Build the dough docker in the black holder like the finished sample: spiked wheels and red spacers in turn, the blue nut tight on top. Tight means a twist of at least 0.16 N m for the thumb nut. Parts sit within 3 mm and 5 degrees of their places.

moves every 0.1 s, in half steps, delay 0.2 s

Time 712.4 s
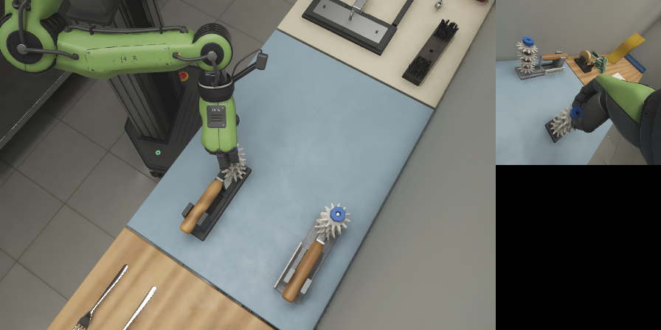C568 R490685336506600502488503401020t511528624i524562626m507564625r490542556e415632362

R498502502504536500500
R498502502502526500500t511522493i498489496
R500502502502514500500
Rt513522493
hold
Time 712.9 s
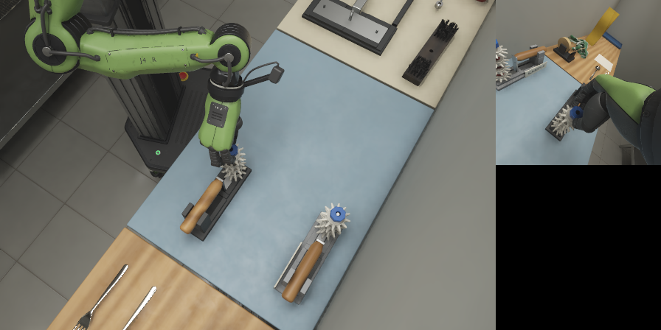C568 R490685336507600502461505408020t510528624i525562625m507564625r490543556e421636364

Rt514523493i497489496
Rt508513497i498494498m499494498
R500500500500500500500t500501500i500499500m500499500
Rt499499500i500501500m500501500
R500498502t500497500i500502500m500503500
R500496502t501497500i500504500m500504500
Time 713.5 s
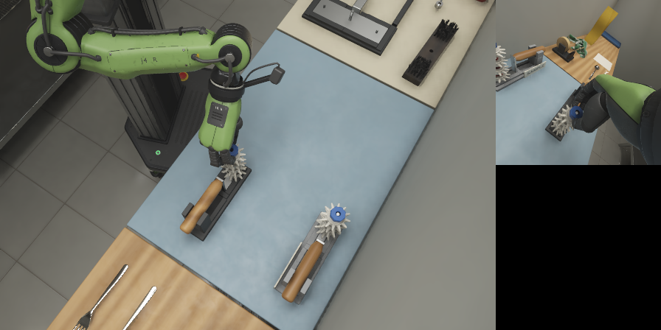C568 R490685336507600502461505408022t509527624i525563626m507565625r490543556e421636364

R500494500500500500500t502493500i500509500m500507500r500499502
R502486500498494500500t503487500i499516500m500514500r500499505
R502474502496486500500t504490500i499513500r500499505
R500464502494472501500r500499505
R496458504490452503500t502498500r500499505
